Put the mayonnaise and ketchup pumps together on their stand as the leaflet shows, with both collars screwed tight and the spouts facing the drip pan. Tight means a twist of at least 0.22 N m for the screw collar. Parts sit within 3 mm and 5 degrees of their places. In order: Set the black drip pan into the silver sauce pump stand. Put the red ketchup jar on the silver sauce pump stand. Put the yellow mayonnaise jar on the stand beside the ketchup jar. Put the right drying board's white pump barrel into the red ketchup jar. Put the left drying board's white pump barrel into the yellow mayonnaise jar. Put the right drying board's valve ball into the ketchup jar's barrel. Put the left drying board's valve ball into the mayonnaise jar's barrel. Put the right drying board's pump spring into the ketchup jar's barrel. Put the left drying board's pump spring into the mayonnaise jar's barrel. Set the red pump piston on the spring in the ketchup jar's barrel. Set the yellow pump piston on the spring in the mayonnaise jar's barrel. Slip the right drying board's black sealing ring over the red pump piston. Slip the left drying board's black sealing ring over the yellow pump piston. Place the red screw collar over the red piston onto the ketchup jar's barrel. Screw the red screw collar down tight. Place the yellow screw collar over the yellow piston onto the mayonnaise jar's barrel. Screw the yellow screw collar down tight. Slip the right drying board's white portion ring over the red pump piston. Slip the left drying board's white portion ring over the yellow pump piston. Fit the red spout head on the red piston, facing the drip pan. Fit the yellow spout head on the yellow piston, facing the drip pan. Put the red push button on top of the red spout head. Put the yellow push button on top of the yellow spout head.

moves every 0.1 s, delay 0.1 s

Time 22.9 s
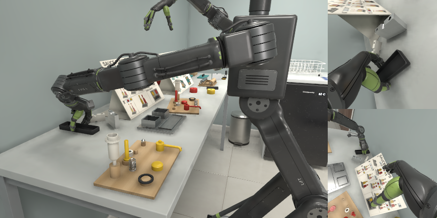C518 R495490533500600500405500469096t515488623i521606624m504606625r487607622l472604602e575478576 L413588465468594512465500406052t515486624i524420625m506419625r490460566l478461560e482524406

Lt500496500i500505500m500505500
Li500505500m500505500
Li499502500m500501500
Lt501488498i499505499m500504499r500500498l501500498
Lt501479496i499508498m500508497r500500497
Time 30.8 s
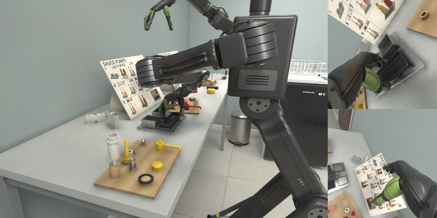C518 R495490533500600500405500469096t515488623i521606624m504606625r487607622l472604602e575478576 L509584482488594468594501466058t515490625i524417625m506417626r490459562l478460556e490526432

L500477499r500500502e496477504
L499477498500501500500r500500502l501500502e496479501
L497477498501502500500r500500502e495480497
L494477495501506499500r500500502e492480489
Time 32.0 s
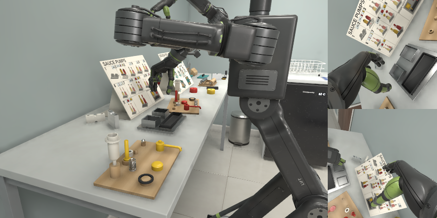C518 R495490533500600500405500469096t515488623i521606624m504606625r487607622l472604602e575478576 L496549475484597483571499429063t515492625i524415625m506414626r490459566l479461560e480493397

L480472487502518498500
L479474487501518498500
L478475487501518499500
L477476486501518499500
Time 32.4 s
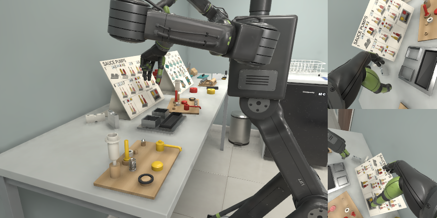C518 R495490533500600500405500469096t515488623i521606624m504606625r487607622l472604602e575478576 L487538470483598490550499413064t515493625i524414625m506414626r490459566l479461560e483491378

L477477486500518499500
L478478486500517499500
L477478487500518499500
L476477487500518499500
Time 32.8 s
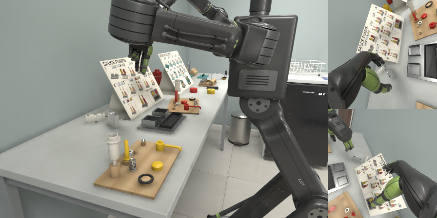C518 R495490533500600500405500469096t515488623i521606624m504606625r487607622l472604602e575478576 L477528465482598495526499403064t515493625i524414625m506414626r490459566l479461560e486492368

L476477486500518499500
L478478485500518499500
L478478485500518499500e501499499
L477479485500518499500
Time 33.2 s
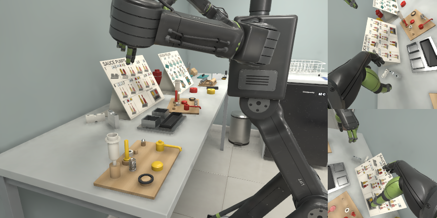C518 R495490533500600500405500469096t515488623i521606624m504606625r487607622l472604602e575478576 L466519459484599499499499400064t515493625i524414625m506414626r490459566l479461560e487492366

L476478486500518500500
L477477486500518500500
L478478487500518499500
L480480488500516499500
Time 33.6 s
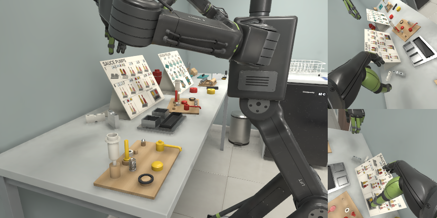C518 R495490533500600500405500469096t515488623i521606624m504606625r487607622l472604602e575478576 L456509453485599504472500404064t515493625i524414625m506414626r490459566l479461560e486491371

L483483490500513500500
L489487492499509500500
L494491495499506500500
L498495497500503500500
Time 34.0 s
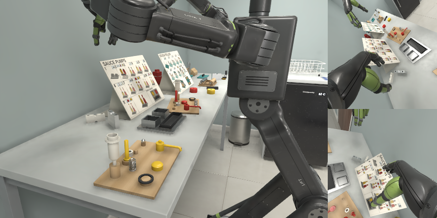C518 R495490533500600500405500469096t515488623i521606624m504606625r487607622l472604602e575478576 L449503450488599506456500410064t515493625i524414625m506414626r490459566l479461560e484489377

hold
hold
hold
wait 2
B500498500
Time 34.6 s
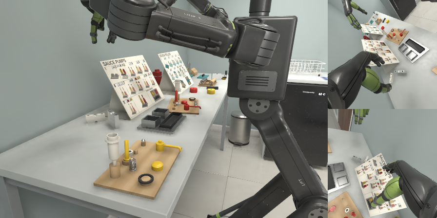C518 R495490533500600500405500469096t515488623i521606624m504606625r487607622l472604602e575478576 L449502450488599507454500411064t515493625i524414625m506414626r490459566l479461560e484489377

B501493500
L501499500 B502488500
B502483500
B502478500
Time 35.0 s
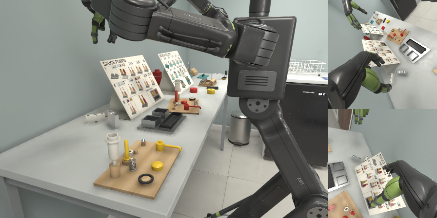C518 R496490537500600500405500469096t515488623i521606624m504606625r487607622l472604602e575478580 L449503453488599507455501411064t515493625i524414625m506414626r490459566l479461560e485489382

B503473500
B504469500
B504465500
B504461500
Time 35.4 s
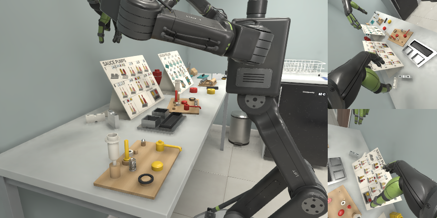C518 R498490548500600500405500469096t515488623i521606624m504606625r487607622l472604602e577478589 L451503465488599507455501411064t515493625i524414625m506414626r490459566l479461560e486489391

B505457500
B505453500
B505450500
B506446500
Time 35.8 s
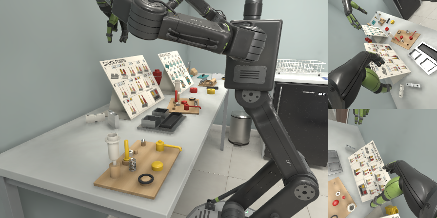C518 R502490569500600500405500469096t515488623i521606624m504606625r487607622l472604602e582478612 L455503486488599507455501411064t515493625i524414625m506414626r490459566l479461560e491489414

B507443500
B507441500
B507439500
B507437500
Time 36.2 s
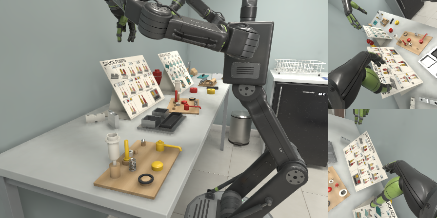C518 R507490595500600500405500469096t515488623i521606624m504606625r487607622l472604602e586478638 L460503511488599507455501411064t515493625i524414625m506414626r490459566l479461560e495489439

B507436500
B507434500
B508433501
B508433500
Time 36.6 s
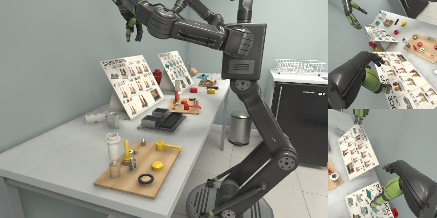C518 R512490619500600500405500469096t515488623i521606624m504606625r487607622l472604602e590478658 L465503536488599507455500411064t515493625i524414625m506414626r490459566l479461560e500489460

B508433500
B507433500
B507434500
B507435500
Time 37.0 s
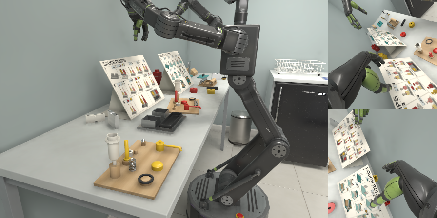C518 R517490651500600500405500469096t515488623i521606624m504606625r487607622l472604602e597478694 L471503568488599507455500411064t515493625i524414625m506414626r490459566l479461560e506489496

B507436500
B507437500
B507440500
B507443500
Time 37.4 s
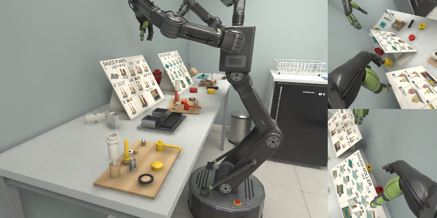C518 R523490678500600500405500469096t515488623i521606624m504606625r487607622l472604602e602478721 L476502595488599507455500411064t515493625i524414625m506414626r490459566l479461560e511489522

B506446500
B506448500
B505451501
B505455500
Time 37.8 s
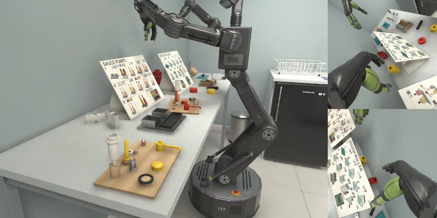C518 R527490700500600500405500469096t515488623i521606624m504606625r487607622l472604602e606478743 L480503617488599507455500411064t515493625i524414625m506414626r490459566l479461560e515489544

B505459500
B504464500
B504467500
B503472500
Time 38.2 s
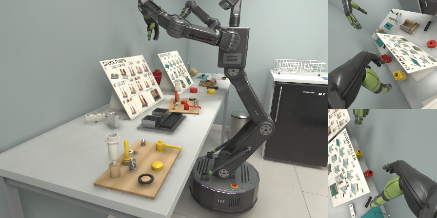C518 R530490716500600500405500469096t515488623i521606624m504606625r487607622l472604602e609478759 L483503633488599506455500411064t515493625i524414625m506414626r490459566l479461560e518489560

B503477500
B502481500
B502486500
B501491500
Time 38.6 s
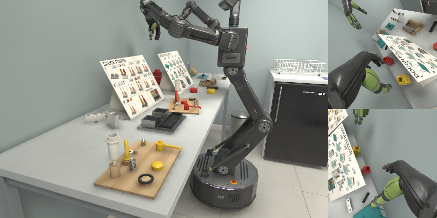C518 R531490724500600500405500469096t515488623i521606624m504606625r487607622l472604602e610478766 L484503641488599507455500411064t515493625i524414625m506414626r490459566l479461560e520489567

hold
hold
hold
hold
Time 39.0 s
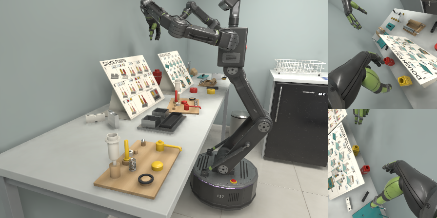C518 R531490725500600500405500469096t515488623i521606624m504606625r487607622l472604602e610478768 L485503642488599507455501411064t515493625i524414625m506414626r490459566l479461560e520489570

Ri501500500r500495501
Rm501500500r500472499l501485506
Ri502500500m502500500r501440477l505454502
Rr502441452l507436478
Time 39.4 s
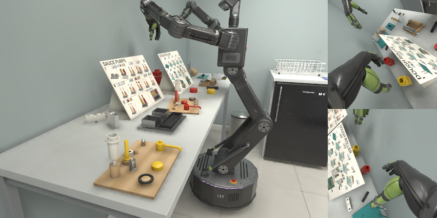C518 R531490725500600500405500469096t515488623i522606624m505606625r486575619l473586609e611478768 L485503642488599507455500411064t515493625i524414625m506414626r490459566l479461560e520489570

Rr504465447l506452454
Rr502491466
Rl501499479
Rr500500498l500502494
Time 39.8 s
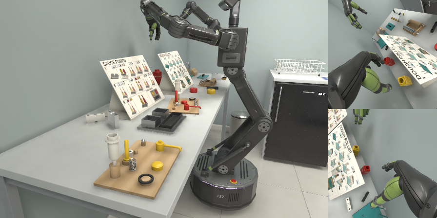C518 R531490725500600500405500469096t515488623i523606624m506606625r490540568l479538565e611478768 L485503642488599507455500411064t515493625i524414625m506414626r490459566l479461560e520489570

R500499499500499500500r500500499l500501497
R499500498501497501500t500501500 L501500500500501501500
R496502497501495502500t500502501i500497501m500499500l501500498 L500501500501502501500
R493503495502491503500i501498501m500498500 L499502501501503501500
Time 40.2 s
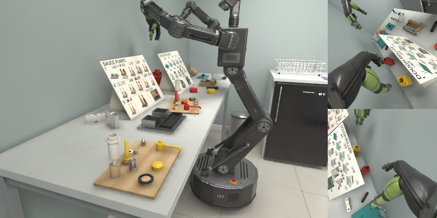C518 R530491725498600501406499465096t515488623i523605624m506606625r490540566l478539561e610479768 L485503642487599507453500412064t515493625i524414625m506414626r490459566l479461560e520489570

R489504493502488504500t500503501i501497501m500496500 L497504502501504502500
R487506492503485505500 L497505502501505503500
R485507492503484505500t500504501i500499500m500499500 L496506502502506503500
R485507492503484505500t500510502i499496501m500497500r500501499l500500499 L496507503502507503500
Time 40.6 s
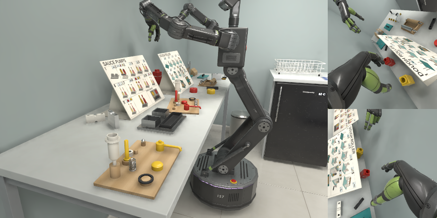C518 R524493722492600504416495446096t515492624i524602625m506603625r490540566l479539560e605481768 L483505643484598510447500415064t515493625i524414625m506414626r490459566l479461560e519490571

R485506491503483505500t500504501i500498500m500499500r500501500 L496508503502508503500t500499500i500501500m500501500
R485507491503483505500t500513502i500493501m500492500r500500498l500500498 L496508504502508504500
R485507492503484506500t500499499i500498500m500499500r500500501l500500501 L495508504502509504500
R486507492503484506500t500509501i500496501m500494500r500500499l500500499e487504496 L495509504503509504500
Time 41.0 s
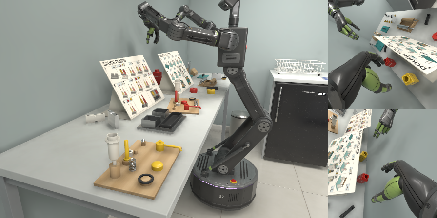C518 R517497719483598505432492427080t515502626i524596626m506597625r490540565l479539559e599483767 L480509646481597515437500422062t515492625i524415625m506414626r490459566l479461560e518493574

R486507493503484505500t500494498i500501499m501498500r500500501l500500501 L496509504503508504500
R486507492504483505500t500502500i500499500m500496500 L496509503502508504500
R485507492504483506500t500514500i499493501m500491500r500500498l501500498 L496510503502509504500t500499500i499501500m500501500
R486507491503483506500t500501499i500497499m500498500r500500501l501500500 L497510502502509504500t500494500i499504500m500503499r500500499l500499499
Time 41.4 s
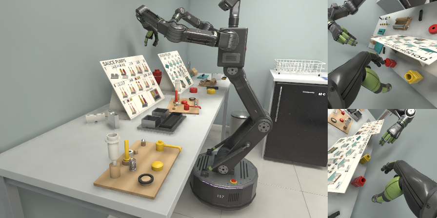C518 R510499716475597505451492413079t515501625i524596626m506595625r490540566l478539559e595485765 L478513647478595521429499430062t515492625i524415625m506415626r490459566l479461560e518495576

R486507491503484505500t500498499i500499499m500498500r500500501 L498509502502508504500t500499500i500501500m500501500r500501500
R486507492503484505500t500493499i501501499 L498508502502506503500l501500500
R485507492503483505500t500498500i500501500m500499500l500500501 L497510502502504502500r500500501
R485507492503483505500t500511500i500495501m500494500r500500499l500500499e481504489 L497514502i500499500
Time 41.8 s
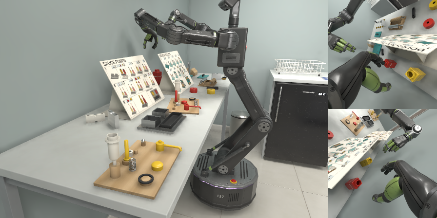C518 R502503713466594502477493403074t515503625i524593626m506591625r490540566l479539559e585488761 L476518649476593526421497438059t515490625i524416625m506416626r490460566l479461560e517498578

R486508492504484506500t500503500i500496500m500496500r500500499l500500501e482503488 L497517502500501501500
R488509493504484506500t500502500r499500500e483505488 L498518502e499507501
R489510494503483505500t500499499i500498499m500498500r500500501l500500501e482507488 L500518501
R490508495503483505500i500497500 L502515501
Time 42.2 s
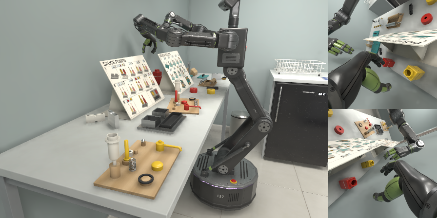C518 R496507709459591497502498400065t515507625i524588626m506587625r490540566l479539560e578490756 L474526650475593527421497439060t515491625i524416625m506416626r490460566l479461560e517501578

R491512496503486505500t500499500i500499500m500499500 L502518500
R491517496502490503500t500511500i500494500m500493499r500500498l500500498 L501518500
R491521496502494502500t500503500i500499500m500499500r500500499l500500499 L501517500
R493526496501497501500t500512499i500496500m500496499r500500498l500500498 L502516500
